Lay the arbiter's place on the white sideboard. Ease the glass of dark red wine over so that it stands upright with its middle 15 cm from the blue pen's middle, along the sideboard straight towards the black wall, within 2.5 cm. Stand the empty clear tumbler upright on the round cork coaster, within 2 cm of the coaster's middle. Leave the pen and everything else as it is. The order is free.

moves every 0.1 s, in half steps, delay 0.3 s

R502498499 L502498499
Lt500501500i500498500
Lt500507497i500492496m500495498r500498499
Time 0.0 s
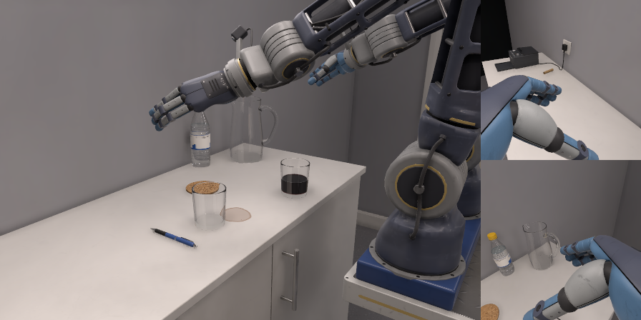C518 R551536515424562519524500597080t513490603i518589604m503589605r489590602e650480447 L476539432448560560575500566081t513510603i518411604m503411605r489410602e591475403

Lt500514493i500486492m500490494r500492496
Lt499517489i500481487m500483488r500488493
Lt500514488i500485489m500487490r500483488
Lt499508492i500491491m500491493
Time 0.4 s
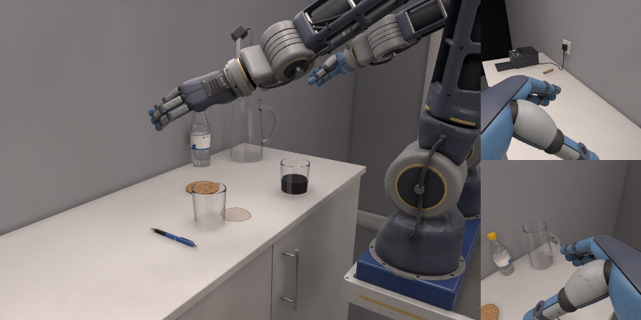C518 R551536515424562519524500597080t513490603i518589604m503589605r489590602e650480447 L476539432448560560575500566081t513514602i518408603m503408604r489409602e591475403

Lt500504495m500494495r500492493
Lm500496497r500496497
Lt501500500i500501501m500499500r500501500
L500506506497500499500t500496505i500505504m500504504r500505504
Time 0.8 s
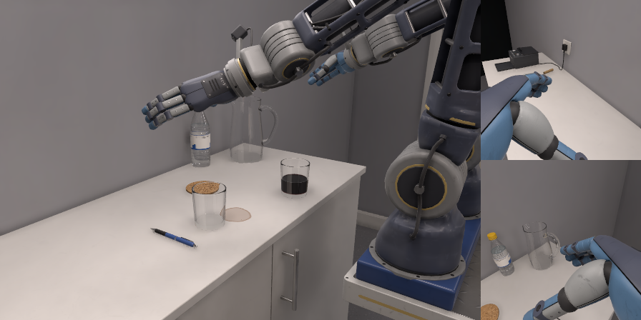C518 R551536515424562519524500597080t513490603i518589604m503589605r489590602e650480447 L476539432448560560575500566081t512531589i518391590m503392592r489391589e591475403

L497514519492502497500
L495528535482504494500t500496504i500505504m500505504r500504504
L496542552475506491500t500497502i500504504m500505504r500504503
L499556565471506488500i500504503
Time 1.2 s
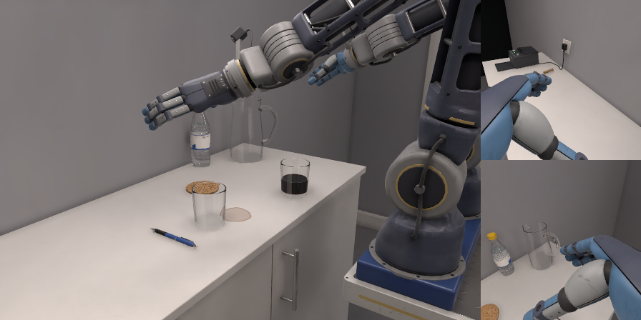C518 R551536515424562519524500597080t513490603i518589604m503589605r489590602e650480447 L476540433448562559576500566081t512529592i518393592m503392593r489393591e590475404

L505564574469506487500t500499500i500501500m500501500
L515568576467508488500t500494503i500506503m500504501
L523570575469508489500t500498501i500501500m500501500
L530568570471506488500t500495503i500503502m500502501
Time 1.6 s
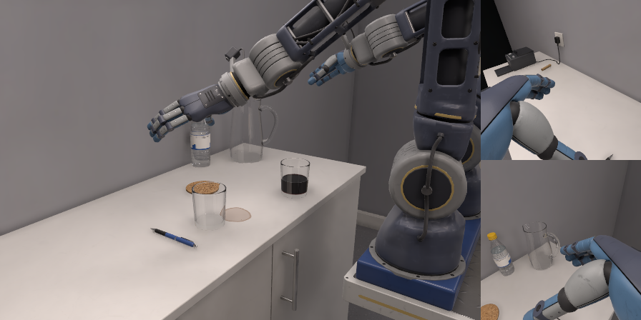C518 R551536515424562519524500597080t513490603i518589604m503589605r489590602e650480447 L475553447457578546579508561081t512525594i518399596m503398598r489397594e578474414

L534568566472506490500t501485507i500509504m500505502
L535560557476506490500t500498501i500500501m500500501
L532550545482504493500t500504498i500496498m500498500
L527538532485504495500
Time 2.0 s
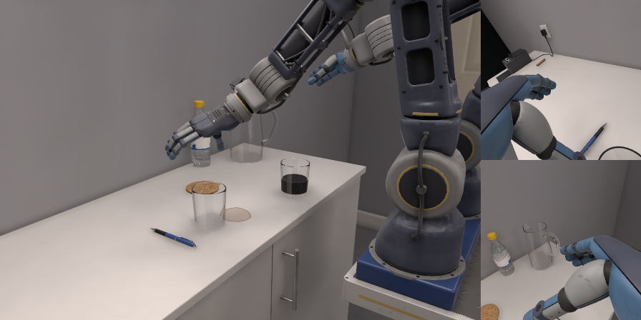C518 R551536515424562519524500597080t513490603i518589604m503589605r489590602e650480447 L480567461465589530582514555081t512521597i518401598m503400598r489397594e568475422

L520526522490502496500t500505497m500498499
L511512511495502498500
L505502502
hold
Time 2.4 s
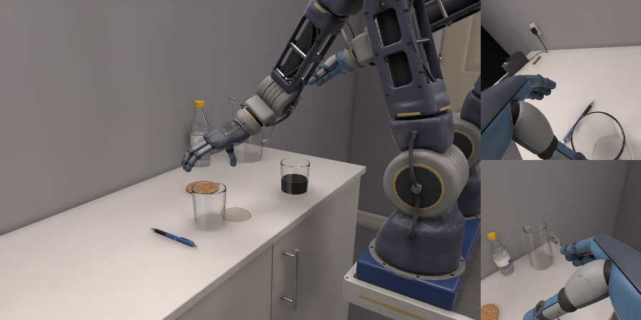C518 R551536515424562519524500597080t513490603i518589604m503589605r489590602e650480447 L487578470471594518585517550081t513521597i518399597m503399598r489398594e559479432

L502498499
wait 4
L501496497
hold
hold
L502500499
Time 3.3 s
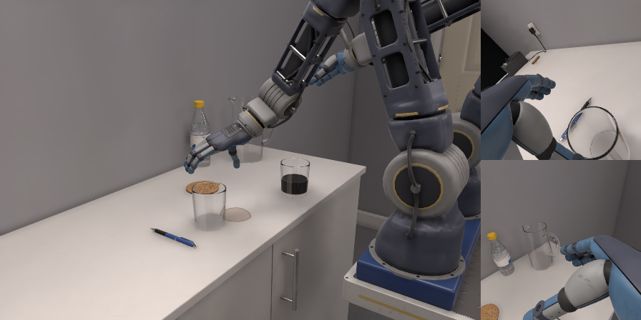C518 R551536515424562519524500597080t513490603i518589604m503589605r489590602e650480447 L488579471471594517585517549081t513522596i518399597m503398598r489398594e559479433

L501512502
L500526504
L496540506
L495552509
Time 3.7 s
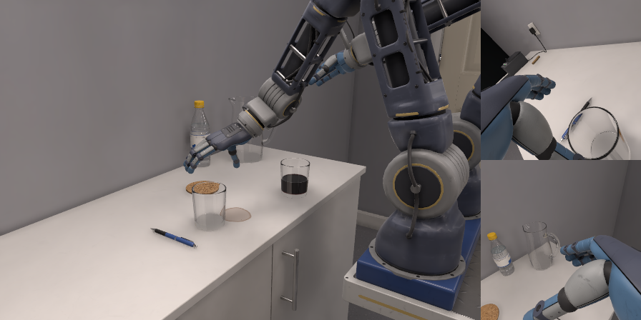C518 R551536515424562519524500597080t513490603i518589604m503589605r489590602e650480447 L488579471471594517585517549081t513522596i518399597m503398598r489398594e558479433

L494552507
L495544504500498500500
L497532503
L498520501
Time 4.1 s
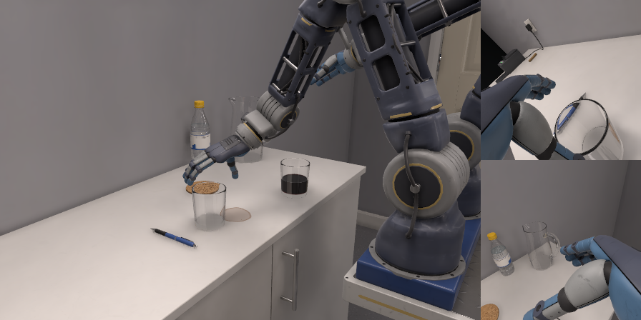C518 R551536515424562519524500597080t513490603i518589604m503589605r489590602e650480447 L487589473471594517585517549081t512522596i518399597m503398598r489398594e550484440

L500510500
hold
hold
hold
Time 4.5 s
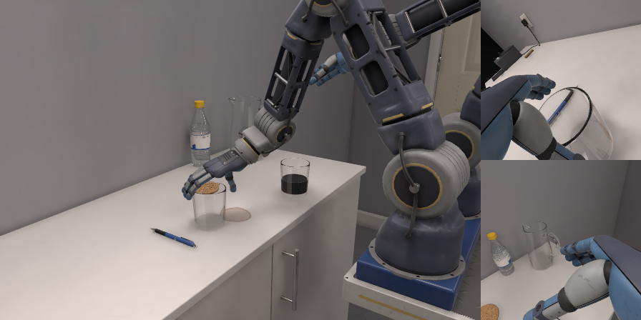C518 R551536515424562519524500597080t513490603i518589604m503589605r489590602e650480447 L486595473471594517585517550081t512522596i518399597m503398598r489398594e547487444

Lt500493505i500511507m500512507r500512507
Lt500488507
Li500513506m500513505r500512506
Li500514503m500512502r500511502
Lt500493503i500501501m500511501r500510501
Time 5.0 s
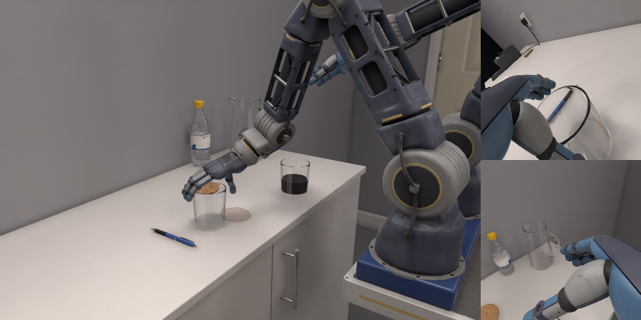C518 R551536515424562519524500597080t513490603i518589604m503589605r489590602e650480447 L486596473471594517585517550081t513521597i518401599m503400600r489400596e546487444

Lt501500500i500496498m500513500r500513500
Lt501494502i500509502m500501500r500506500
Lt501477503i499525503m500503500
Lt501459501i499532502m500506500
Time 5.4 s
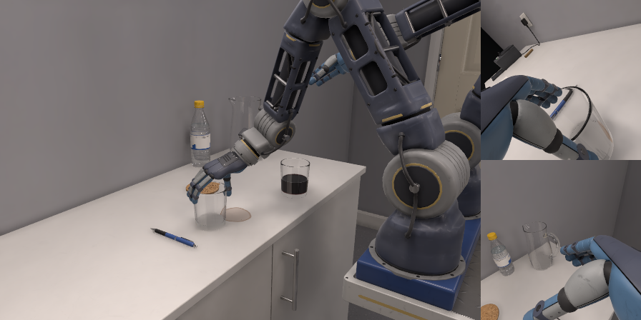C518 R551536515424562519524500597080t513490603i518589604m503589605r489590602e650480447 L486596473471594517585517550081t512510603i518410604m503418605r489418602e546487444

Lt501456499i499531500m500510500
L501496497t501457498i499533497m500516498r500503500
L501486497i499533498m500517498r500504500
L501476497t502458498r500504500
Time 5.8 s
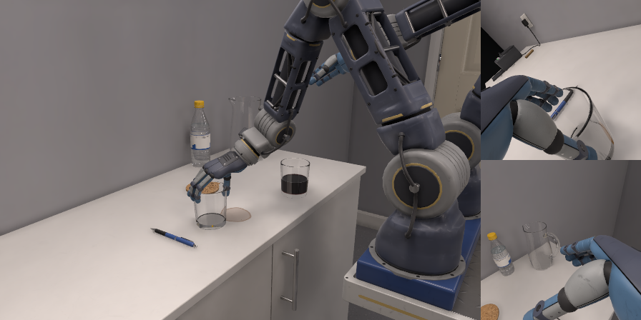C518 R551536515424562519524500597080t513490603i518589604m503589605r489590602e650480447 L485596473471594517585517550074t513504604i518416605m503419605r489422602e546487444

L502468499t503457498i499530499r500507500
L502466499
L501472497
L501482497
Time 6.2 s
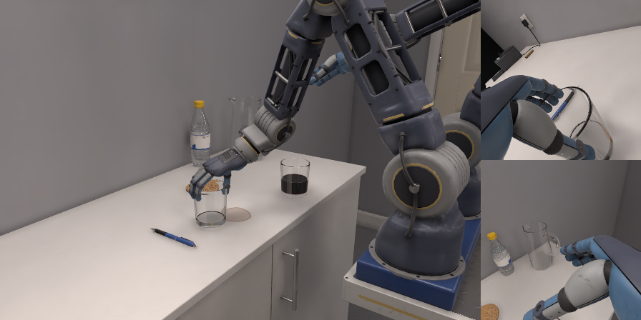C518 R551536515424562519524500597080t513490603i518589604m503589605r489590602e650480447 L486593473471594517585517550072t512504605i518419605m503420605r489424602e549485442

hold
hold
Lt500457498i500529498r501505500
hold
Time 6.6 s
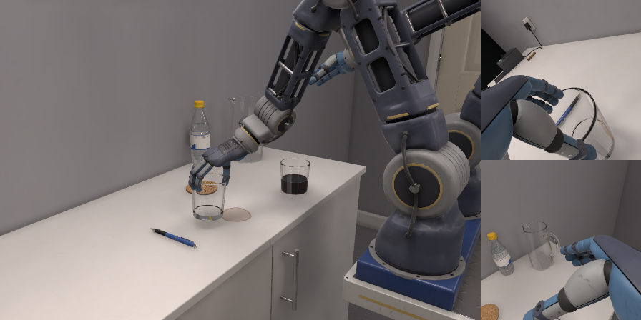C518 R551536515424562519524500597080t513490603i518589604m503589605r489590602e650480447 L486588473471594517585517550071t513504605i517420605m503420605r489426602e551483440

L502496506500502500500
L500494515500506500500
L496492532500512500500
L493492546501516502500
